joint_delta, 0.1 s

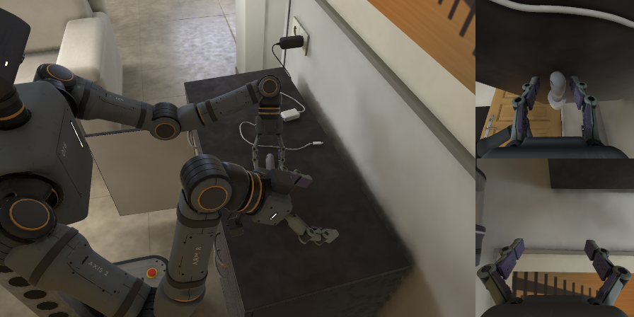R joints 47 29 119 30 -104 14, 598 -299 1165, 85 0 -53, -1 100 0, 106. L joints 54 -3 55 37 -112 -87, 615 54 895, -13 -58 -80, 97 -23 0, 58. Torso joints 627. Camera 388 -619 1671, 13 67 -73, 98 -21 -1

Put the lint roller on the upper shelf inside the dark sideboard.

L502499497499501500526
